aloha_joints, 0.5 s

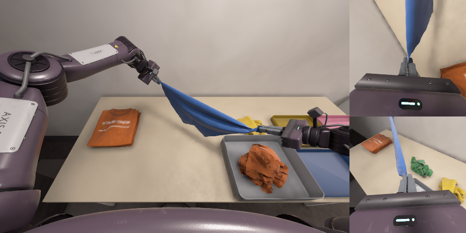R joints 38 117 -69 121 -4 31 -108, 426 -370 332, 58 58 -57, 70 -71 0, 2. L joints 102 16 -120 49 -40 28 6, 755 95 336, 39 -39 -83, -60 58 -55, 2. Torso joints 854. Base. Head 0 50. Camera 133 -2 766, 64 0 -77, 0 -100 0
[1.784, 0.288, -2.087, 0.860, -0.694, 0.490, 0.106, 0.02, 0.662, 2.036, -1.209, 2.105, -0.070, 0.539, -1.884, 0.02, 0.854, 0.000, 0.000, 0.000, 0.001, 0.874]

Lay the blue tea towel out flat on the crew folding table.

[1.692, 0.235, -2.084, 0.811, -0.595, 0.359, 0.101, 0.00, 0.609, 1.900, -1.208, 1.968, -0.069, 0.535, -1.940, 0.00, 0.854, 0.000, 0.000, 0.000, 0.000, 0.874]
